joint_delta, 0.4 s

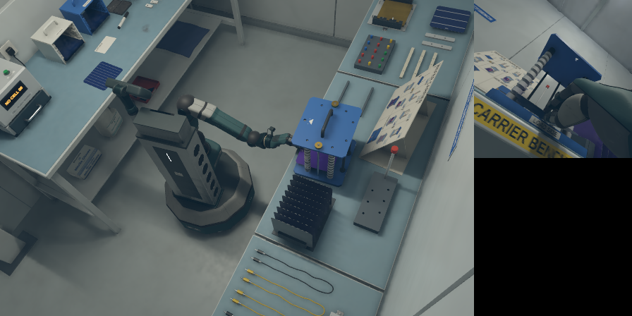R joints 95 3 115 -42 6, 24 -617 33, -2 -93 -37, -12 -37 92, 0, tips 15 41 124, 23 51 125, 5 54 124. Torso joints 116. Base. Camera -900 -902 1564, 44 30 -85, 34 -93 -16

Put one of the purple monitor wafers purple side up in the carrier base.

R498518477510500501t505520492i498490495m500491496 B500500500
